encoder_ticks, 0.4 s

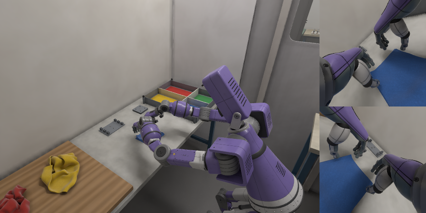R joints 101 11 -51 51 46 -57 7, 753 -54 846, 11 4 -99, 92 38 12, 49, tips 14 15 125, 21 79 125, 4 79 125, -12 79 122. L joints 104 16 -61 58 49 -57 19, 740 58 846, 10 -3 -99, -94 32 -10, 49, tips 15 -15 124, 21 -79 125, 4 -79 125, -13 -79 121. Torso joints 326. Base. Camera -66 855 1760, 52 -67 -52, -80 -60 -2
3201,2177,1471,2632,2568,1398,2132,49,14,15,125,21,79,125,4,79,125,-12,79,122,3227,2232,1353,2706,2601,1396,2265,49,15,-15,124,21,-79,125,4,-79,125,-13,-79,121,326,0,0,2048

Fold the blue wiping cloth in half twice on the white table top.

3169,2281,1466,2837,2541,1296,2261,58,15,10,125,21,83,125,4,83,125,-12,84,122,3208,2335,1368,2884,2572,1311,2368,58,15,-10,124,21,-83,125,4,-83,125,-13,-84,121,328,0,0,2048
